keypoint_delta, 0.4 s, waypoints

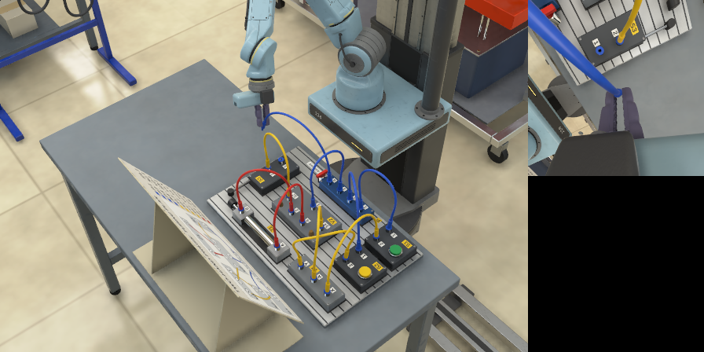R -66 1257 1340, 3 91 -42, -91 -15 -38, 8. Base. Camera 1398, -4 74 67, 100 5 0

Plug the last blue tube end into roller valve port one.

R513529479525474462539481470 B500500500
